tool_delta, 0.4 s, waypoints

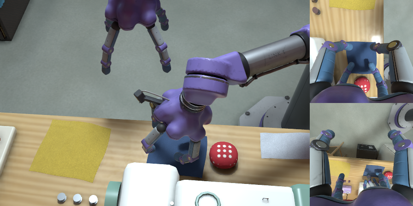R -73 705 713, 0 100 0, 72 0 -70, 195, tips 0 -110 179, 109 0 179, 0 109 179, -109 0 179. L 5 811 483, -29 95 5, -54 -21 82, 78, tips 0 49 179, 49 0 179, 0 -49 179, -49 0 179. Camera 1639, -3 80 59, 100 3 0

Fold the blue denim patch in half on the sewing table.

R500500500500500500500 L508508499500500500501t500500500i500500500m500499500r499500500
